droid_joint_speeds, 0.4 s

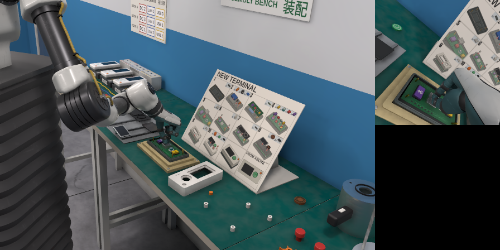R joints -29 33 108 -5 -55 65, 295 -434 50, 1 0 -100, 76 -65 0, 0, tips 13 42 125, 17 51 126, 7 44 65, -10 42 58, -22 41 53. Torso joints 458. Base. Camera -791 -803 625, 88 24 -41, 29 -96 5

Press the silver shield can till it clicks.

[-0.07, 0.12, 0.14, 0.05, -0.09, 0.08, 0.99, -0.002, -0.037, 0.008, -0.006, 0.044, 0.011, 0.000, 0.001, 0.016, 0.001, 0.000, 0.008, 0.002, -0.005, 0.012, 0.000, 0.000, 0.000, 0.000]
